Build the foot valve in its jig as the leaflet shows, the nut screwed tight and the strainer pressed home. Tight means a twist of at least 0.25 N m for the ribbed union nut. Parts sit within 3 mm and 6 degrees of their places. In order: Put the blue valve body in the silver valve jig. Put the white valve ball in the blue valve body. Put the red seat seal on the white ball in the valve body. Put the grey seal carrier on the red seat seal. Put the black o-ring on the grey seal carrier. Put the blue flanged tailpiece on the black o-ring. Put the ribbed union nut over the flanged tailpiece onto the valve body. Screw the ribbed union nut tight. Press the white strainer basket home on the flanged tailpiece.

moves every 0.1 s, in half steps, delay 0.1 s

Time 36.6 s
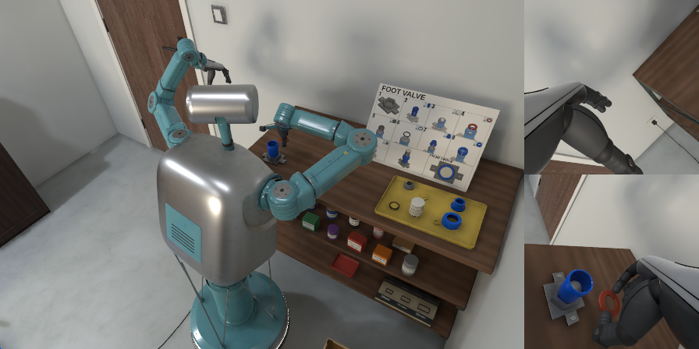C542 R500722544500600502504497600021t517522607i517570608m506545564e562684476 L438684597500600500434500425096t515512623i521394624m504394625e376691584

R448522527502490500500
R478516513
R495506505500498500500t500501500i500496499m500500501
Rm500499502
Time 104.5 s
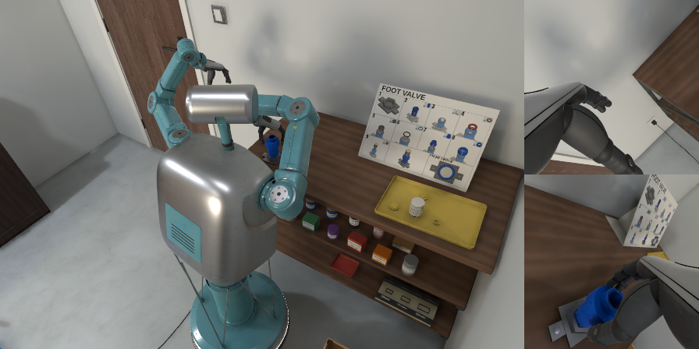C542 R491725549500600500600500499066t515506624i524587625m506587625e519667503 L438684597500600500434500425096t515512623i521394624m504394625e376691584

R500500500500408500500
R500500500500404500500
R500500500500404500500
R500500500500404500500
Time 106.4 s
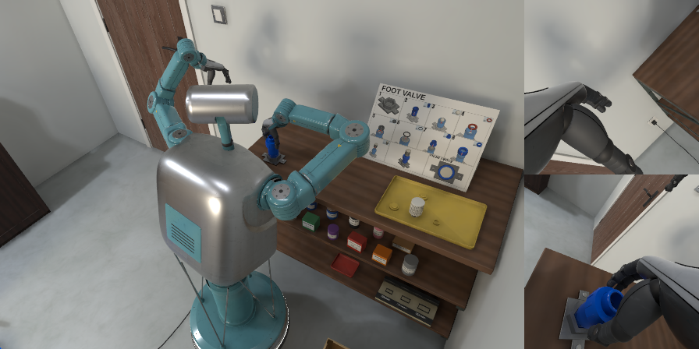C542 R490725548499600500455499589064t515507624i524586625m506586625e558678481 L438684597500600500434500425096t515512623i521394624m504394625e375691584

Rt500512500i500488500m500488500
Rt500506500i500498500m500498499
Rt502523496i499492499m500492497
Rt503538490i498484497m500485495
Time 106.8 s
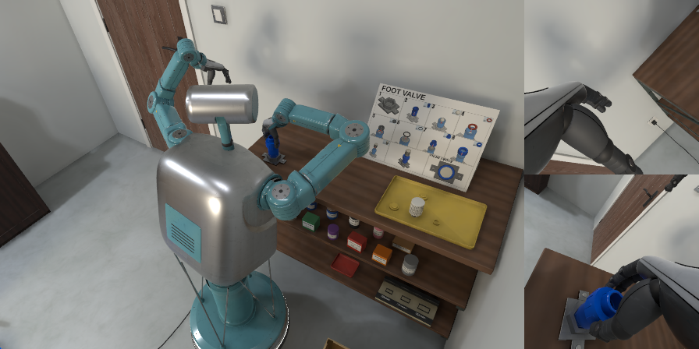C542 R490725548499600501455499589052t515512625i524578626m506579626e558678481 L438684597500600500434500425096t515512623i521394624m504394625e375691584

Rt504542487i498480496m500481494
R500500502500504500500t504542486i498477495m500478493
R500500502500526500500
R500500500500554498500
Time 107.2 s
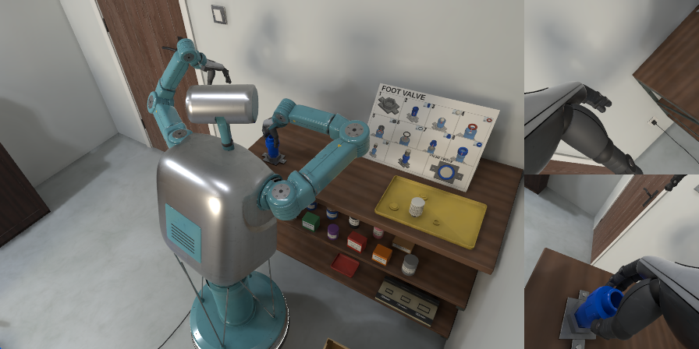C542 R490725548499600500458500591049t515515624i525578626m506579625e558677481 L438684597500600500434500425096t515512623i521394624m504394625e375691584

R500500500500576498500
R500502500500588500500
R502502500500592500500
R502502500500594500500
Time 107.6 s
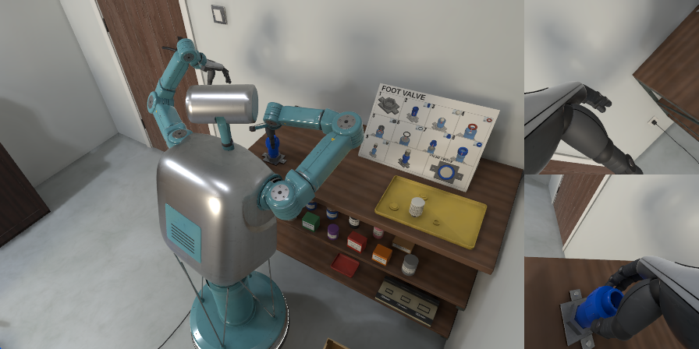C542 R490725548500600500504500600049t515515624i525578626m507579625e552671485 L438684597500600500434500425096t515512623i521394624m504394625e375691584

R502502500500594500500
R500502500500594500500e422478545
R500502500500594500500
R500502498500594500500
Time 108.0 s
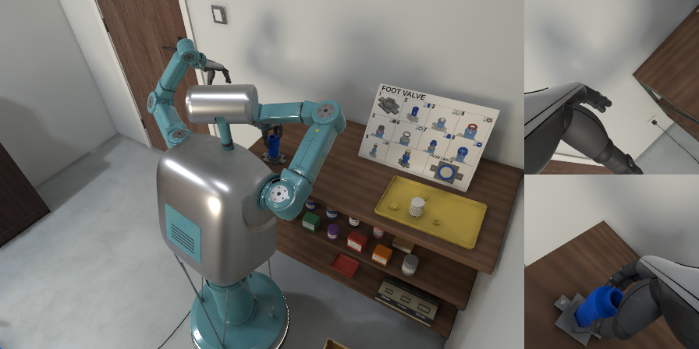C542 R490725549500600500566500575049t515515624i525578626m507579625e537665494 L438684597500600500434500425096t515512623i521394624m504394625e376691584

R502502498500594500500
R502502498500592500500
R500502500500582500500
R500502498498568500500
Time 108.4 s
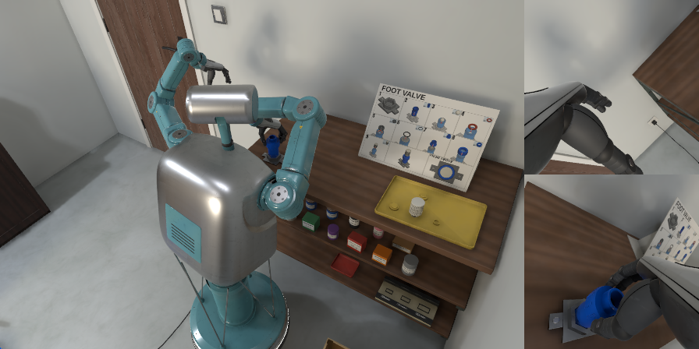C542 R491725548500600501599500517049t515515624i525578626m507579625e523666501 L438684597500600500434500425096t515512623i521394624m504394625e376691584

R500502498498540500500
R500502500500514498500
hold
hold
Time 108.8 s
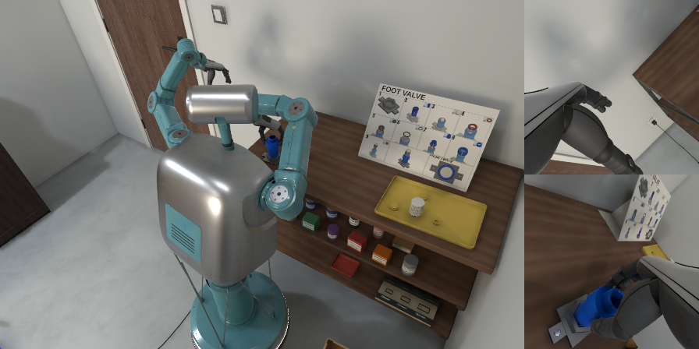C542 R491725548500600500599500484049t515515624i525578626m507579625e518668504 L438684597500600500434500425096t515512623i521394624m504394625e376691584

Rt504532492i497482497m499483496
Rt501511499i499494499m500494499
Rt500499500i500501500m500501500
Ri500501500
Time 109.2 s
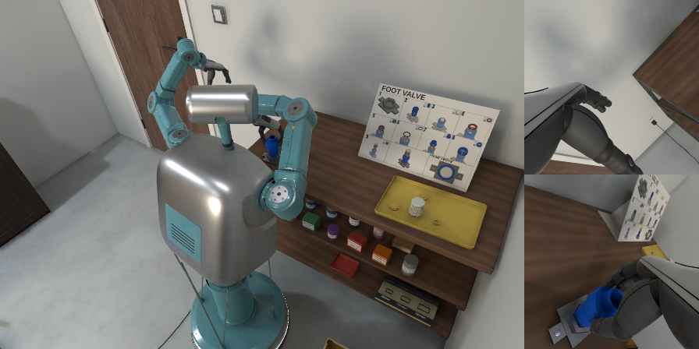C542 R490725548501600500599499484050t516514624i525579626m506579625e517668504 L438684597500600500434500425096t515512623i521394624m504394625e376691584

Rt500499500i500502500m500502500
Rt500499500i500502500m500502500
Rt500495500i500506500m500506500
Rt499491499i499508500m500508500
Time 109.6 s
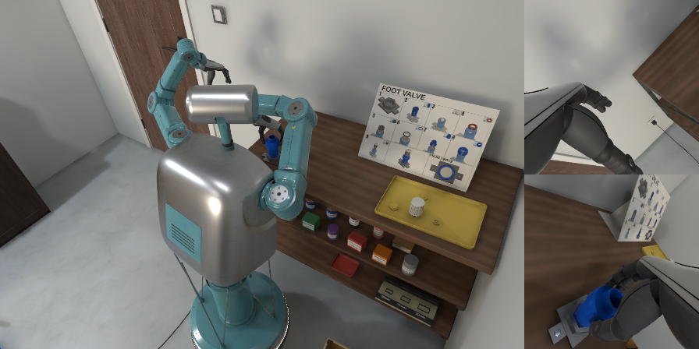C542 R491726548501600500599499484055t516511624i525581626m507581625e517668504 L438684597500600500434500425096t515512623i521394624m504394625e376691584

Rt499494500i499505500m500505500
Rt500498500i499501500m500501500
R500500500500496502500t500502500
R500500500500474502500
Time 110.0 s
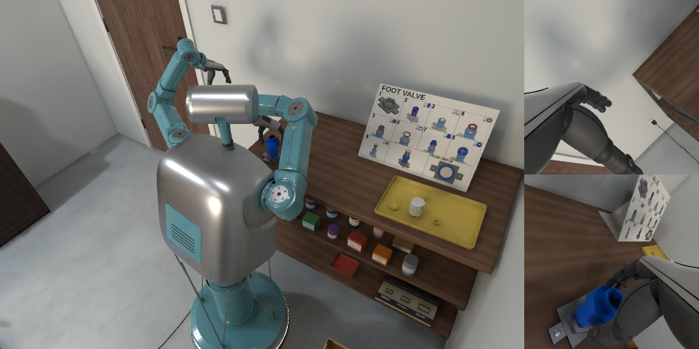C542 R491726548501600500599499485068t515504624i524587626m507588625e517668504 L438684597500600500434500425096t515512623i521394624m504394625e376691584

R500500500500446500500m500499500
R500500500500424500500
R500500502500410500500
R500500502500404500500
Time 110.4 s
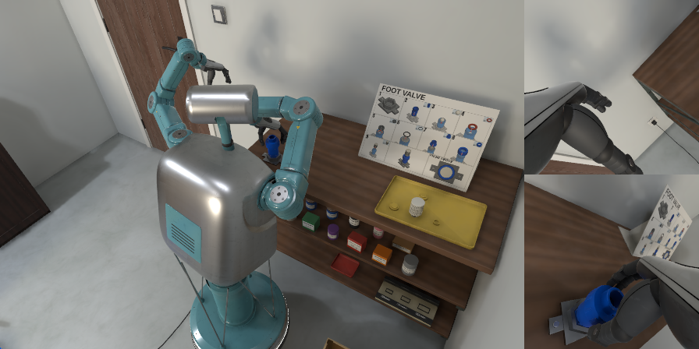C542 R490726548500600500596500527065t515507624i524587626m507587625e527665500 L438684597500600500434500425096t515512623i521394624m504394625e376691584

R500500500500404500500
R500500500500404500500e576502455
R500500500500404500500
R500500500500404500500
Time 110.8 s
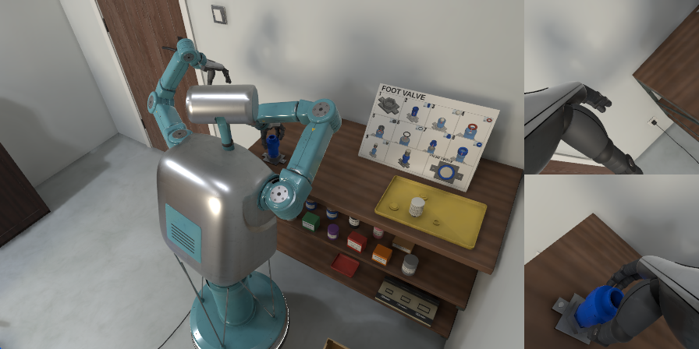C542 R490726549501600500555499583065t515507624i524587626m507587625e542666491 L438684597500600500434500425096t515512623i521394624m504394625e375691584

R500500500498404502500
R500500500498404502500
R500500500500406502500
R498500502500418502500
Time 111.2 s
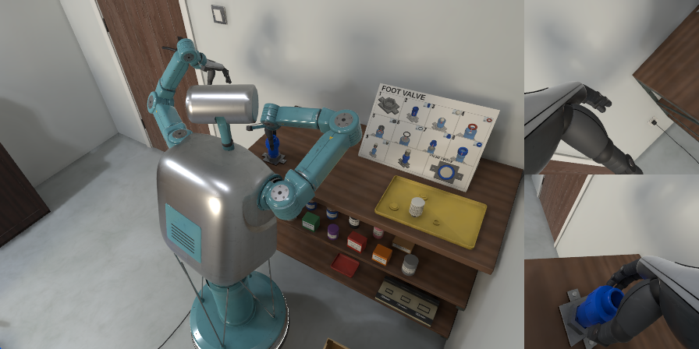C542 R490726548500600500497500600065t515507624i524587626m507587625e553672484 L438684597500600500434500425096t515512623i521394624m504394625e375691584

R498500502500432500500
R500500502500460500500
R500500500
R500500500500498500500
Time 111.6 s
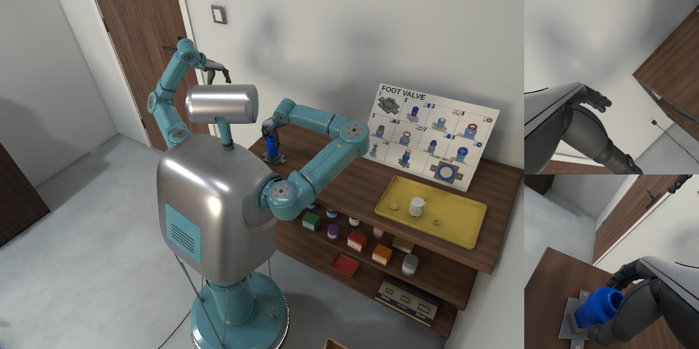C542 R490726549500600501451500587065t515507624i524587626m507587625e558679481 L438684597500600500434500425096t515512623i521394624m504394625e375691584

hold
hold
Rt500504500i500498500m500497500
Rt500509500i500492500m500492500
Rt500513500i500489500m500488500
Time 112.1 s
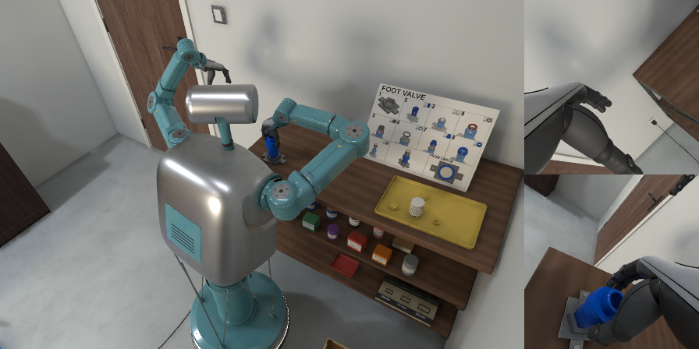C542 R490725549500600501450499587064t515507624i524586626m507586625e558679481 L438684597500600500434500425096t515512623i521394624m504394625e376691584

Rt500507501i500489500m500488500
Rt500499500i500495500m500499500
Rt501516498i499495499m500494498
Rt503534493i498488498m499488496
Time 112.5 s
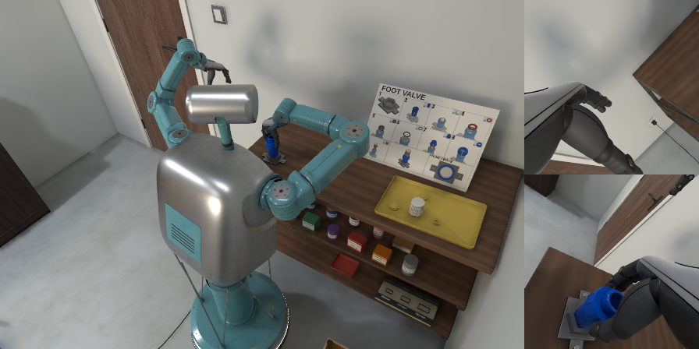C542 R490725549500600501450499587052t515511625i524577626m507578626e558679481 L438684597500600500434500425096t515512623i521394624m504394625e376691584

Rt504544487i498482496m499481494
R500500500500504500500
R500500500500526500500t504543486i498478495m500478493
R500502500500554500500
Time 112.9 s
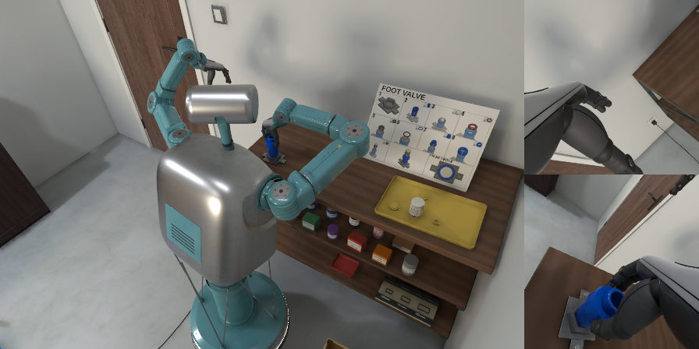C542 R490726548500600500453500588049t515514624i524578626m506578626e558678481 L438684597500600500434500425096t515512623i521394624m504394625e376691584

R500502500500578500500e469454517
R500502500500592500500
R502502500500598500500
R502502500500600500500
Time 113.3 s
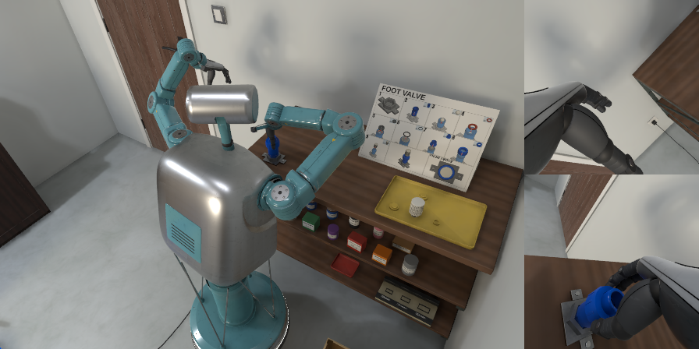C542 R490726548500600500508500600049t515515624i525578626m507578625e549669486 L438684597500600500434500425096t515512623i521394624m504394625e376691584

R502502500500602500500e420464547
R502500500500600500500
R502500500500600500500
R502502500500600500500
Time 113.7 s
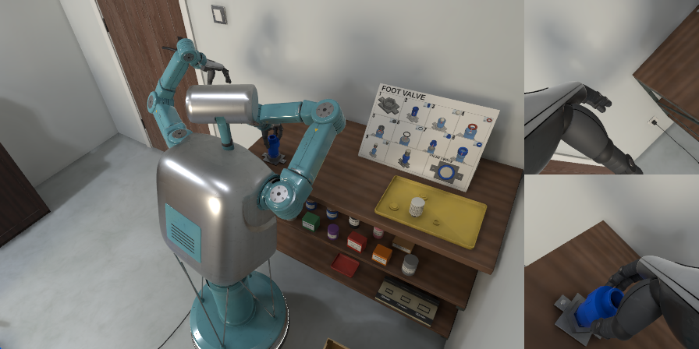C542 R490726549500600500566500575049t515515624i525578626m507578625e537664494 L438684597500600500434500425096t515512623i521394624m504394625e375691584

R500502498500600500500
R500502498500596500500
R500500498500586500500
R500500498500570498500
